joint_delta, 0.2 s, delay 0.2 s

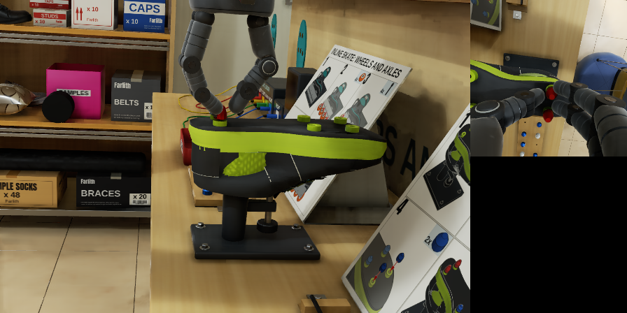R joints 162 29 -131 118 -65 54 -17, 573 -162 222, -1 0 -100, -100 -7 1, 10, tips 0 -17 177, 15 16 178, -15 16 178. Torso joints 327. Base. Camera 473 -968 359, 14 96 -26, 99 -13 7

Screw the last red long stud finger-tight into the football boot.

R528480460507556509062500t500500500i500500500m500500500 B500500500
